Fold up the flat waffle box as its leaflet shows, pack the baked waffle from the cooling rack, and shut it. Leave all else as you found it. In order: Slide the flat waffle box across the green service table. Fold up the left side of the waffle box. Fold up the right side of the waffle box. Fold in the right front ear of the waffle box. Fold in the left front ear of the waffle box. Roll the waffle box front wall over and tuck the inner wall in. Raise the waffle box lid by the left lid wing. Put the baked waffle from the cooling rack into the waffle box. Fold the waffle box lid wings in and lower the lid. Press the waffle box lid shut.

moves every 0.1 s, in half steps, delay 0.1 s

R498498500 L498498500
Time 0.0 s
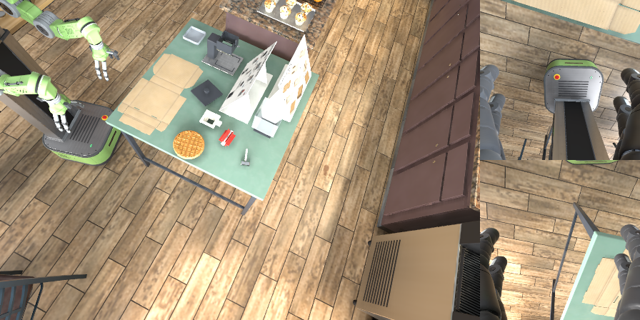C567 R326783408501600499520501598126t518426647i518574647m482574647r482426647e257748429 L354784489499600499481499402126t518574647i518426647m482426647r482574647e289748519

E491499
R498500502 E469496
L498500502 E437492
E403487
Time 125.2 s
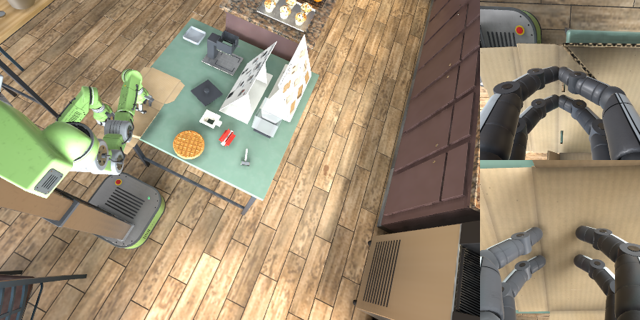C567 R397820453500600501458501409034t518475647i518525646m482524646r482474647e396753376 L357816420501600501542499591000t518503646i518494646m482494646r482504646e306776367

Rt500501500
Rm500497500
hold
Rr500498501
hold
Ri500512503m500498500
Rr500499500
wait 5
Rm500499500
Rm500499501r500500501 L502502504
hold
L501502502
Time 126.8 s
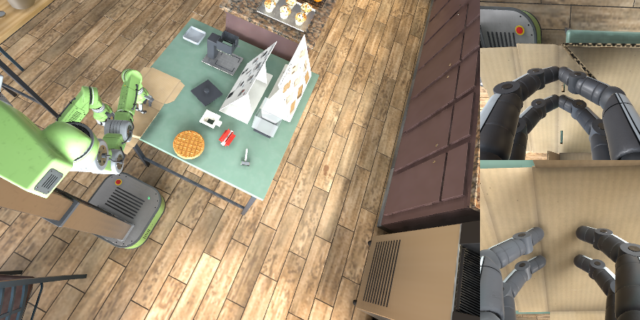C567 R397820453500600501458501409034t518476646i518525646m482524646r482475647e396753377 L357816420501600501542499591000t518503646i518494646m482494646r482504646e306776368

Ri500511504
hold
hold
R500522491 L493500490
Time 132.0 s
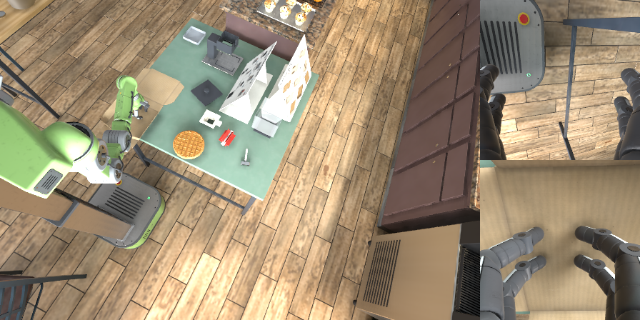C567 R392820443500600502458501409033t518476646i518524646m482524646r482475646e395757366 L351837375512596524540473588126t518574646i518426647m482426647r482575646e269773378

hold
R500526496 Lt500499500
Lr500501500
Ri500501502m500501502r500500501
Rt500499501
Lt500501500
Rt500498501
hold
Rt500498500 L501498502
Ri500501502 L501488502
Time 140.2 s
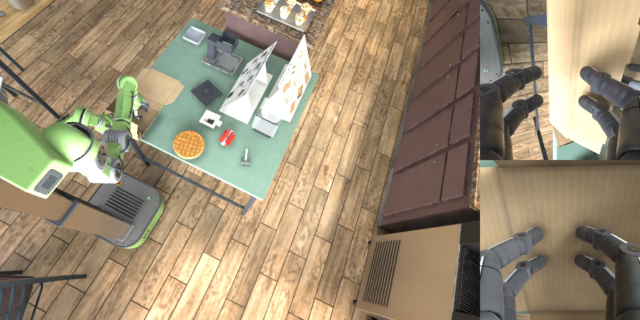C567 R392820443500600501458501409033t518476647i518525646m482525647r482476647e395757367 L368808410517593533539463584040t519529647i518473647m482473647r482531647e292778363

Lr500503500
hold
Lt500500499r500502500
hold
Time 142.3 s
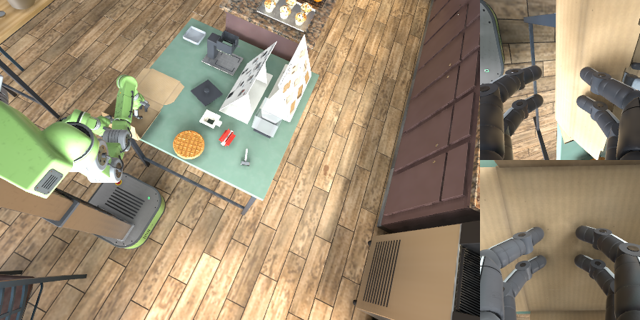C567 R392820443500600501458501409033t518476647i518525647m482525647r482475647e395757367 L366807405517592535539461584041t518529647i518473647m482473647r482529647e287777362

L491498482504500498500
L492496484t500499500
L495496485502500499500r500501500
Rm500504501 L495494485r500500501
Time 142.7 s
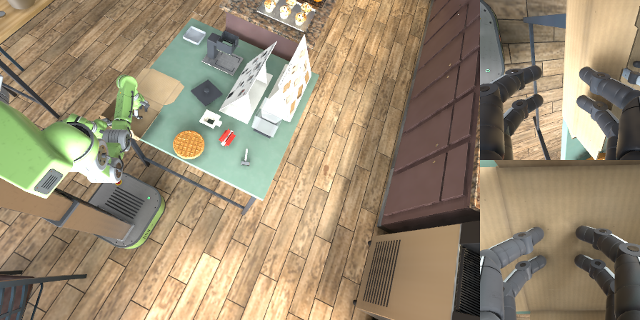C567 R392820443500600501458501409033t518476647i518525647m482525647r482475647e395757367 L364806401518591538538458583039t518528647i518473647m482473647r482529647e282776363

L496492487502500499500r500500501
L495492489r500499500
L496490491r500500499
L497488493
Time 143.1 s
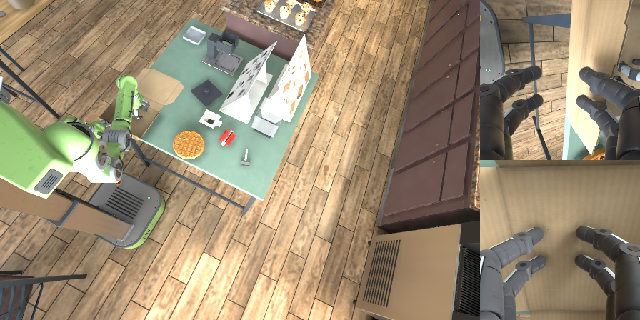C567 R392820443500600501458501409034t518476647i518525647m482525646r482476647e395757367 L363804399519590539538457582039t518528647i518473647m482473647r482527647e280775365

L497490495
Ri500503502 L499496498
hold
L501500502
hold
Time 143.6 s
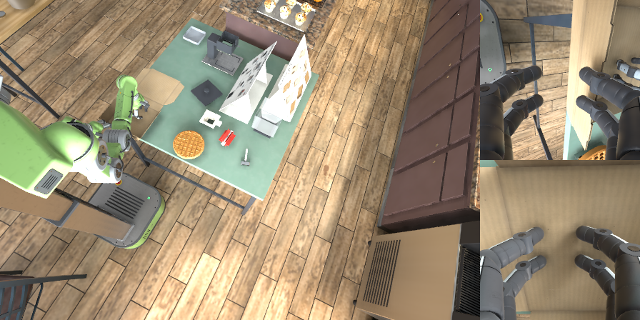C567 R392820443500600501458501409034t518476647i518525647m482525646r482475647e395757367 L362802398519590538538457582039t518528647i518473647m482473647r482528646e280775365

L501500502
L501494502
L499488503
L499484503
Rm500503502 L499486503
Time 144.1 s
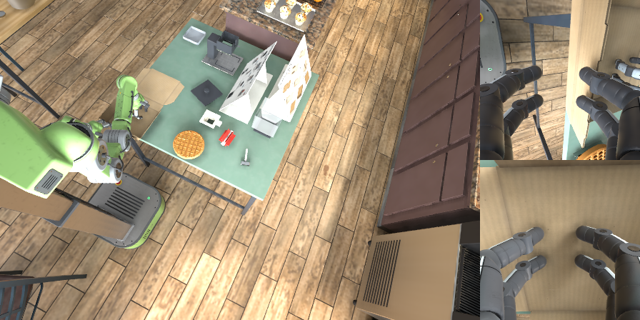C567 R392820443500600501458501409034t518476647i518525646m482525646r482475647e395757367 L362801398519590538538457582039t518528647i518473647m482473647r482528646e281775365

L503492507
L505498511
L508500516
Ri500503502 L510502517
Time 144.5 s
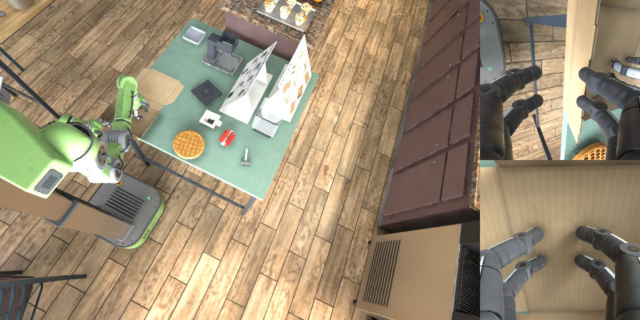C567 R392820443500600501458501409033t518476647i518525647m482525647r482475647e395757367 L362799398519590538538457582039t518527647i518473647m482473647r482528646e282775365

L509502518500498500500
L509500518
L506500517
L505502515
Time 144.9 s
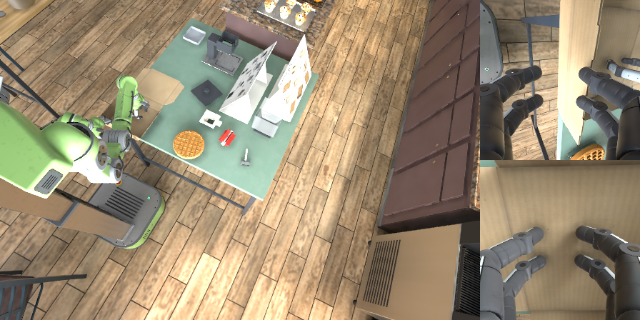C567 R392820443500600501458501409033t518476647i518525647m482525647r482475647e395757367 L364799402519590539537457582039t518527647i518473647m482473647r482528646e285775364

L507502514r500500501
Rr500499500 L507502514
L507502514
L507502514
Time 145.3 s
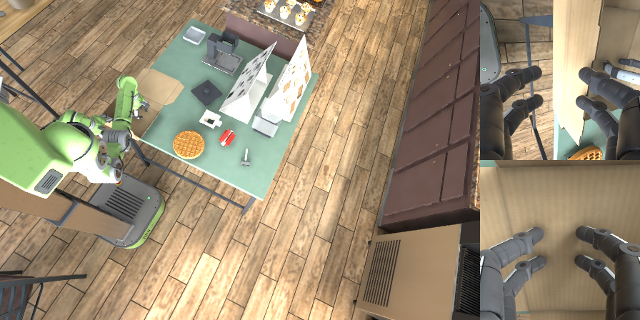C567 R392820443500600501458501409033t518476647i518525647m482525647r482475647e395757367 L365799404519590538537457582039t518527647i518473647m482473647r482527647e287776364

Ri500503502 L508504516r500501500
L509506518
Rr500500501 L506506517
L505504515
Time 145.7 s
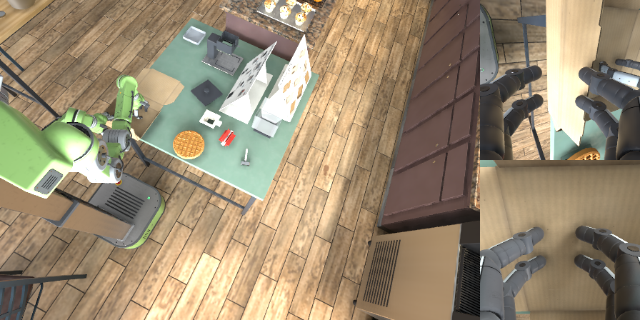C567 R392820443500600501458501409033t518476647i518525646m482524647r482475646e395757367 L367800408519590538537457582039t518527647i518473647m482473647r482527647e290777363

L507506514r500502500
L506508513t500501500
L506508513
L506508513
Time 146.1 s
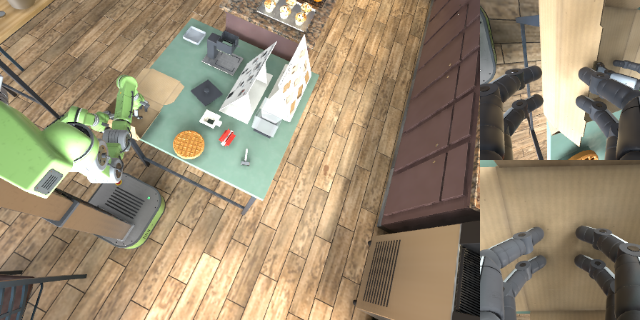C567 R392820443500600501458501409033t518476647i518525647m482525647r482475647e395757367 L368801410519590539537457582038t518527646i518473647m482473647r482527647e291777363

L506510513t500502500
L503510512
L503510512
L503510512
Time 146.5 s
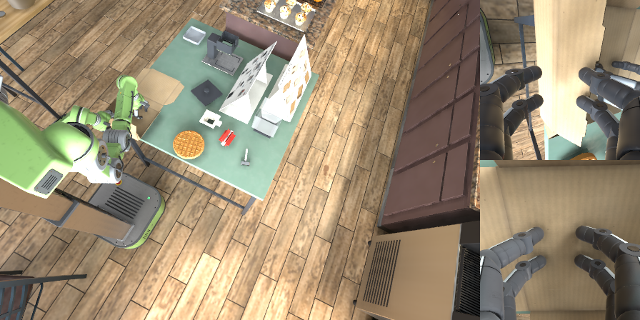C567 R392820443500600502458501409033t518476647i518525647m482525647r482475647e395757367 L368802412519590539537457582039t518527646i518473647m482473647r482528647e292778363

L505512511t500502501
L504512509
Rm500503501 L504512509
L503512507
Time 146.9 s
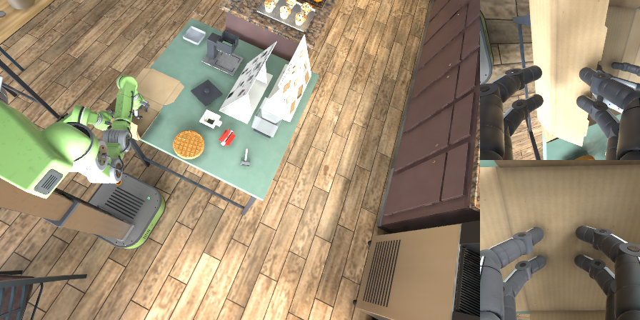C567 R392820443500600502458501409033t518476647i518525647m482525647r482475647e395757367 L369803413519590539537457582040t518528646i518473647m482473647r482528647e293778363

L503510505r500499500
hold
Lt501500501
Rr500501500
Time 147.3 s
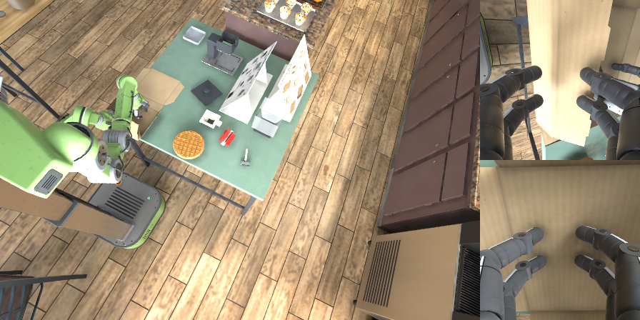C567 R392820443500600502458501409033t518476647i518525647m482525647r482475647e395757367 L370805414519590539537457582040t518529647i518473647m482473647r482528647e293778363

hold
L501504502
Ri500502502
L500504500500500500500t500504500i500496500m500496500r500503500
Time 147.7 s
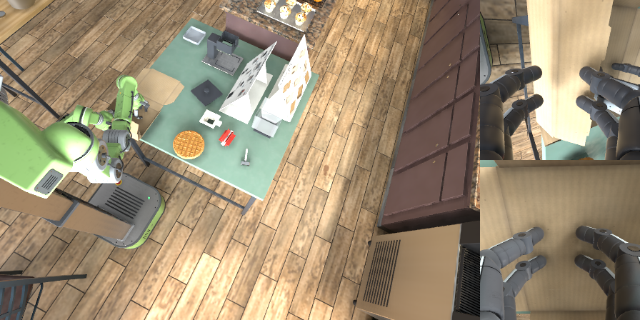C567 R392820443500600501458501409033t518476647i518525646m482525646r482475647e395757367 L370805414519590539537457582040t519528647i518473647m482473647r482528647e293778363

L497508495505502497500t500505500r500504500
L496510491509502496500i500497500m500497500r500503500
L495510489511502495500t499508500i500494500m500494500r500506500
L495510489511500495500t499505500i500496500m500496500r500504500
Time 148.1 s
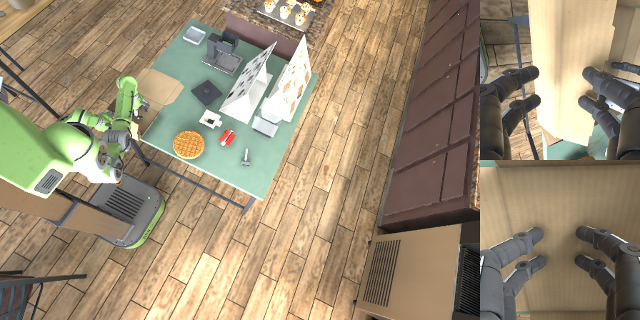C567 R392820443500600501458501409033t518476647i518525647m482525646r482475647e395757367 L369805413520588543537453580047t519532647i518469647m482469647r482531647e290778362

L495512489513500494500t499510499i500492500m500492500r500508500
L496512491514500493500t500506500i500496500m500496500r500504500
L496510491514500493500t500510499i500492500m500492500r500508500
L496510491514502493500t500507500i500496500m500496500r500504500
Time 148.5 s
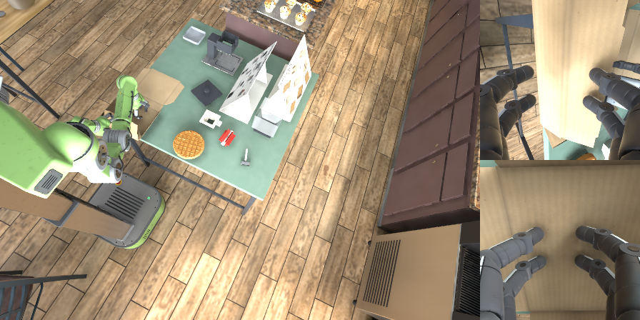C567 R392820443500600501458501409033t518476647i518525646m482525646r482475647e395757367 L368807411524582551534443575061t518540646i518463647m482463647r482537647e281777363

L497510493514502493500t500512499i500491500m500491500r500509500
Rm500502502 L497512493514500493500t500507500i500496500m500496500r500504500
L499512494514500493500t500511500i500492500m500492500r500508500
L499514494513500494500t500506500i500496500m500496500r500504500
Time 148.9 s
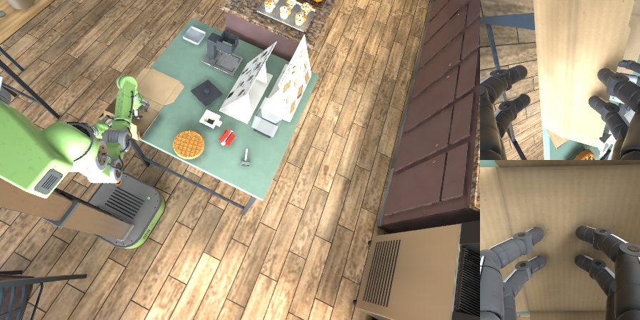C567 R392820443500600501458501409033t518476647i518525647m482525646r482475647e395757367 L367809409528575560531434568078t518549646i518456647m482456647r482544647e274775367

L498514496513500494500t500511500i500491500m500491500r500509500
Rr500501500 L499516498514500493500t500505500i500496500m500496500r500504500
L499516498514502493500t500509500i500492500m500492500r500509500
L499516498514502493500t501500500i500497500m500497500r500505500
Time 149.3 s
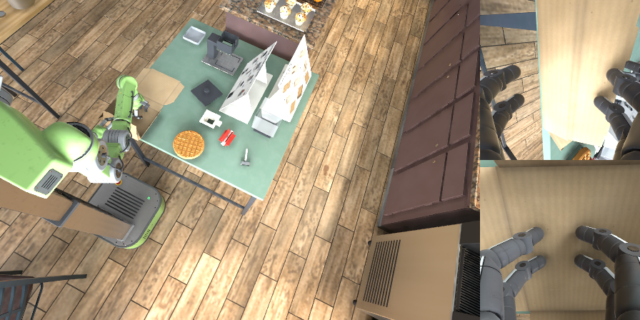C567 R392820443500600501458501409033t518476647i518524647m482524647r482475647e395757367 L367811408532566568528425560095t518559646i518448647m482448647r482551647e270774372

L498516501513500494500t500501501i500492500m500492500r500510500
L501514502511500495500t500496501i500497500m500497500r500506500
L501516502511500495500t500502501i500493500m500493500r500511499
L501514502511500495500t500508500i500490500m500490500r500517498
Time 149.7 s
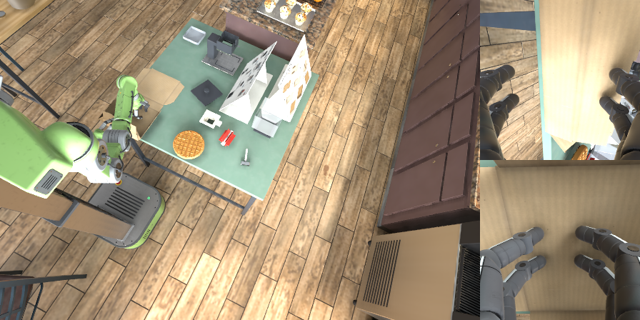C567 R392820443500600501458501409033t518476647i518524647m482524647r482475647e395757367 L366814407536556575524417551102t518560647i518442647m482442647r482558647e269774377

L504510503509500496500t500513500i500485500m500485500r500523497
L504504505505500497500r500520496
Rm500503501 L504502505504500498500t500507499r500509497
L502502504504500498500t500506499m500498500r500494502
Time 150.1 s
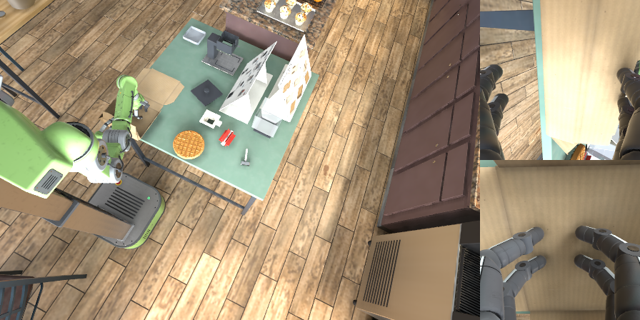C567 R392820443500600501458501409033t518476647i518524647m482524647r482475647e395757367 L367815408537550578521413546126t519571647i518427647m482427647r482584643e270774379

L503504505505500497500t500504499r500491503
Lt500502499r500498500
L502504504502500499500r500497499
Rr500502500 Lt500499500r500496499
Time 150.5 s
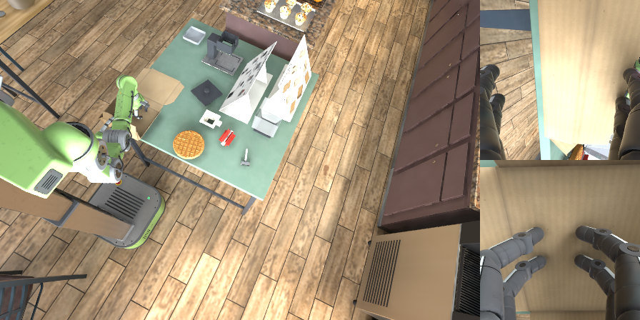C567 R392820443500600501458501409033t518476647i518525647m482525646r482475647e395757367 L367816408538547580519412543126t519576646i518426647m482426647r482577646e270774380

Lr500495500
Lr500496500
Lt500498501
Rm500503502
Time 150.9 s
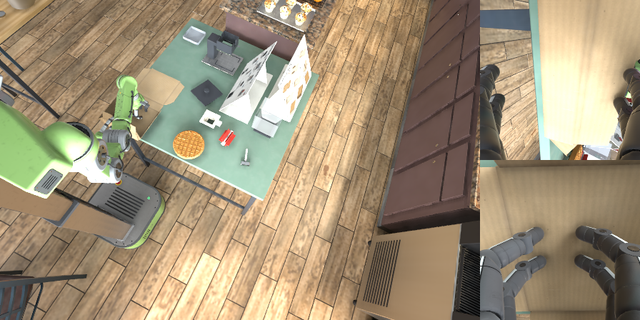C567 R392820443500600501458501409033t518476647i518525647m482525646r482475647e395757367 L367816408538546580519411542126t519576646i518426647m482426647r482573645e270774380

L502500504t500497501r500499501
L503496505r500500501
L502492508
L503492510r500501501
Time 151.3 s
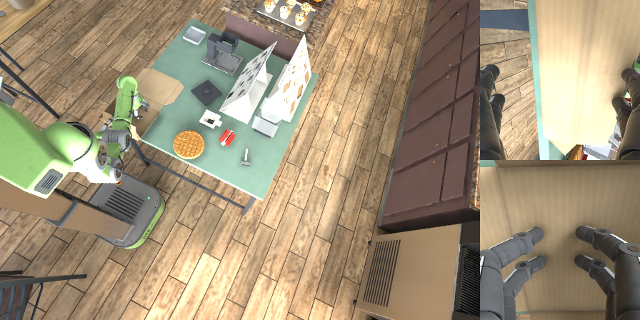C567 R392820443500600501458501409033t518476647i518524647m482524647r482476647e395757367 L367815409538546580519411542126t518573647i518426647m482426647r482572646e270774379

L506494513
L509498514r500501501
L510500515r500501500
Ri500503502 L507502514
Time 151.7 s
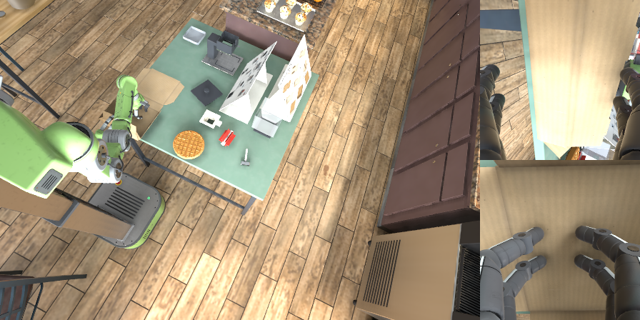C567 R392820443500600501458501409033t518476647i518524647m482524647r482476647e395757367 L368814411538546580519411542126t519573647i518426647m482426647r482574647e269774377

L507500514
L507500514t500500501
L508500512t500501500
L503504507
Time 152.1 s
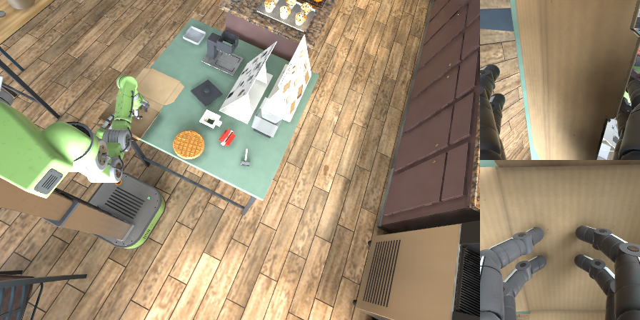C567 R392820443500600501458501409033t518476647i518525647m482525647r482476647e395757367 L369814413538547580519412543126t519573647i518426647m482426647r482574647e270774374

L502506504
Rr500501500 L501506502
L500504500
hold
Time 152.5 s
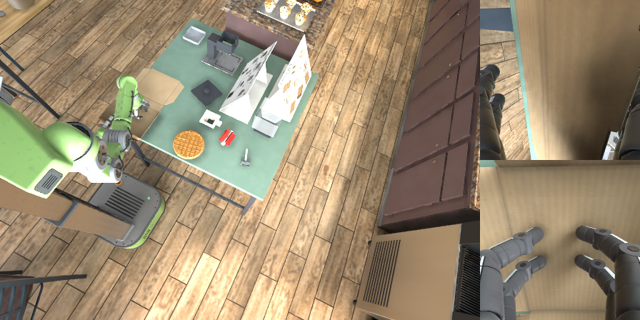C567 R392820443500600501458501409033t518476647i518525647m482525647r482476647e395757367 L370815414538547580519412543126t519574647i518426647m482426647r482574647e270775373

hold
hold
R499520494t500501500i500500501m500500501r500502500 L495492494495500503500t500498501i500503501m500503501r500497501
R501512493t500502500i500498501m500499501 L490482485489498505500t500491503i500513504m500513504r500487504
R502506495t500507498i500490497m500490497r500510497 L488480479486498507500t500496500i500504500m500504500r500496500
